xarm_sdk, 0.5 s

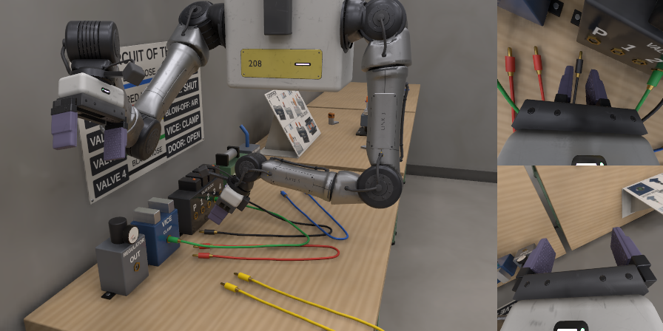R 636 -133 392, 44 20 -87, 90 -9 43, 94. L 155 -161 60, 13 -56 -82, -97 -23 0, 24. Base. Camera 1179 352 585, -88 -36 -32, -37 93 -2
right.set_servo_cartesian([636.2, -132.8, 392.3, 153.6, -12.6, 90.2])
right.set_gripper_position(850)
left.set_servo_cartesian([154.8, -160.8, 60.5, 180.0, -35.2, -76.7])
left.set_gripper_position(217)
base.move(0.0, 0.0, 0.0)

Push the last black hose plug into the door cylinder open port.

right.set_servo_cartesian([636.2, -133.0, 392.5, 153.6, -12.7, 90.1])
left.set_servo_cartesian([157.4, -174.7, 20.3, 180.0, -35.2, -76.2])
left.set_gripper_position(178)
base.move(-0.1, 0.0, 0.0)
